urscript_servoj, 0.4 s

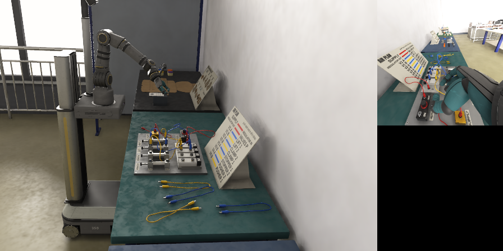R joints 106 0 92 125 105 -34 -15, 480 -201 278, 73 -10 -68, -22 -97 -9, 13, tips 14 22 91, 14 58 91, 5 36 62. Torso joints 592. Base. Camera 458 -2001 832, 8 92 -39, 100 -6 6
servoj([1.8577, 0.0055, 1.6096, 2.1789, 1.8323, -0.5945, -0.2633])
rq_move(214)
set_thumb([0.014, 0.022, 0.091])
set_index([0.014, 0.058, 0.091])
set_middle([0.005, 0.036, 0.062])
set_torso([0.592])
set_base([0.000, 0.000, 0.0000])

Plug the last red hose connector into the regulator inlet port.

servoj([1.3751, 0.3227, 1.0660, 2.1249, 1.1209, 0.0808, -0.5589])
rq_move(215)
set_base([0.000, 0.000, 0.0001])
